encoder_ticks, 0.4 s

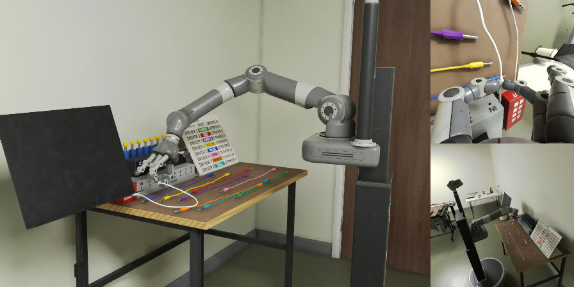R joints 20 70 54 80 -39 44 -70, 713 276 77, 8 54 -84, 12 83 55, 5, tips 0 -19 157, 30 99 175, 0 10 161, -30 103 173. Torso joints 787. Base. Camera -202 1986 545, 36 -92 -16, -93 -37 1
2280,2842,2658,2961,1606,2544,1254,5,0,-19,157,30,99,175,0,10,161,-30,103,173,787,0,0,2048

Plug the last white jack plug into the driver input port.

2283,2916,2660,2894,1606,2544,1193,0,0,-2,147,30,99,175,0,-18,141,-30,108,170,787,0,0,2048
